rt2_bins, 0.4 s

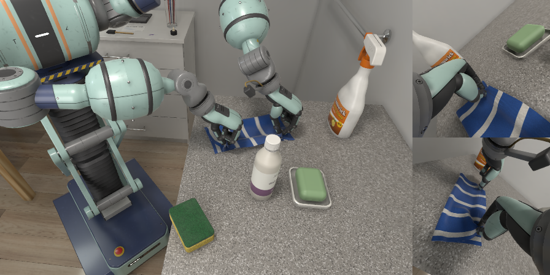R 555 269 26, 1 1 -100, 67 74 1, 0, tips 15 41 123, 16 56 124, 7 45 63, -10 43 56. L 623 423 26, 0 0 -100, -80 -60 0, 0, tips 16 -41 123, 16 -55 124, 7 -45 62, -10 -43 56. Camera 915 -92 531, -56 45 -70, 63 78 0

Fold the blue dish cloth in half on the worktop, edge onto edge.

0 128 127 125 128 128 128 255 128 128 128 128 128 128 128 128 128 128 128 128 129 128 125 128 128 128 255 128 128 128 128 128 128 128 128 128 128 128 128
